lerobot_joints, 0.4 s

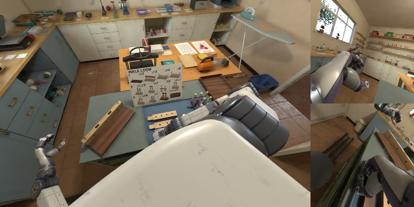R joints 9 64 -74 118 23 -22 6, 242 -180 874, 0 0 -100, 43 90 0, 10, tips 18 25 107, 19 57 108, 6 43 74, -10 40 66, -22 39 60. L joints -1 10 15 78 -56 35 116, 581 290 1006, 68 -67 -31, -70 -46 -55, 46, tips 15 -16 124, 20 -77 125, 4 -77 125, -13 -78 121, -28 -80 109. Torso joints 910. Base. Camera 107 -44 1610, 45 -34 -83, -61 -79 0
{"right_j1.pos": 9.0, "right_j2.pos": 64.2, "right_j3.pos": -74.0, "right_j4.pos": 118.2, "right_j5.pos": 23.1, "right_j6.pos": -22.4, "right_j7.pos": 6.3, "right_grip.pos": 11, "right_thumb_x.pos": 17.5, "right_thumb_y.pos": 25.0, "right_thumb_z.pos": 106.6, "right_index_x.pos": 19.0, "right_index_y.pos": 56.9, "right_index_z.pos": 108.4, "right_middle_x.pos": 6.2, "right_middle_y.pos": 43.4, "right_middle_z.pos": 74.0, "right_ring_x.pos": -9.6, "right_ring_y.pos": 40.2, "right_ring_z.pos": 65.9, "right_little_x.pos": -21.5, "right_little_y.pos": 39.0, "right_little_z.pos": 59.8, "left_j1.pos": -1.1, "left_j2.pos": 9.6, "left_j3.pos": 15.2, "left_j4.pos": 77.9, "left_j5.pos": -56.4, "left_j6.pos": 35.4, "left_j7.pos": 115.8, "left_grip.pos": 48, "left_thumb_x.pos": 15.0, "left_thumb_y.pos": -16.2, "left_thumb_z.pos": 124.3, "left_index_x.pos": 20.5, "left_index_y.pos": -77.1, "left_index_z.pos": 125.5, "left_middle_x.pos": 3.8, "left_middle_y.pos": -77.4, "left_middle_z.pos": 125.0, "left_ring_x.pos": -12.7, "left_ring_y.pos": -77.7, "left_ring_z.pos": 121.2, "left_little_x.pos": -27.5, "left_little_y.pos": -80.2, "left_little_z.pos": 108.8, "t1.pos": 910.1, "forward.pos": 0.0, "left.pos": 0.0, "turn_left.pos": 0.0}

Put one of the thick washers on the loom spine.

{"right_j1.pos": 11.1, "right_j2.pos": 66.2, "right_j3.pos": -74.2, "right_j4.pos": 121.0, "right_j5.pos": 25.6, "right_j6.pos": -23.6, "right_j7.pos": 5.8, "right_grip.pos": 0, "right_thumb_x.pos": 17.5, "right_thumb_y.pos": 31.4, "right_thumb_z.pos": 104.6, "right_index_x.pos": 18.8, "right_index_y.pos": 53.6, "right_index_z.pos": 105.9, "right_middle_x.pos": 6.3, "right_middle_y.pos": 43.5, "right_middle_z.pos": 68.8, "right_ring_x.pos": -9.5, "right_ring_y.pos": 40.2, "right_ring_z.pos": 60.8, "right_little_x.pos": -21.0, "right_little_y.pos": 39.1, "right_little_z.pos": 54.6, "left_j1.pos": -1.1, "left_j2.pos": 9.6, "left_j3.pos": 15.2, "left_j4.pos": 78.0, "left_j5.pos": -56.4, "left_j6.pos": 35.4, "left_j7.pos": 115.8, "left_grip.pos": 48, "left_thumb_x.pos": 14.9, "left_thumb_y.pos": -16.3, "left_thumb_z.pos": 124.3, "left_index_x.pos": 20.5, "left_index_y.pos": -77.1, "left_index_z.pos": 125.4, "left_middle_x.pos": 3.8, "left_middle_y.pos": -77.7, "left_middle_z.pos": 125.2, "left_ring_x.pos": -12.8, "left_ring_y.pos": -77.4, "left_ring_z.pos": 121.2, "left_little_x.pos": -27.8, "left_little_y.pos": -79.9, "left_little_z.pos": 109.6, "t1.pos": 910.1, "forward.pos": 0.1, "left.pos": 0.1, "turn_left.pos": 0.0}
